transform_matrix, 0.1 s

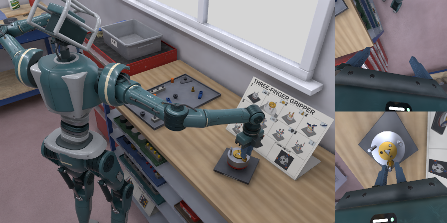R 80 -781 109, 0 1 -100, 80 -59 -1, 22. L 331 249 286, 0 0 -100, -42 91 0, 110. Base. Camera -896 -809 1023, 75 29 -60, 36 -93 -1
right matrix: 0.595 0.804 -0.001 0.080 0.804 -0.595 0.008 -0.781 0.006 -0.006 -1.000 0.109; gripper: 0.022
left matrix: -0.907 -0.422 0.004 0.331 -0.422 0.907 0.000 0.249 -0.003 -0.002 -1.000 0.286; gripper: 0.110
base: 0.000 0.000 0.000

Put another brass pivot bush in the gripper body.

right matrix: 0.595 0.803 -0.003 0.082 0.803 -0.595 0.009 -0.777 0.005 -0.008 -1.000 0.139
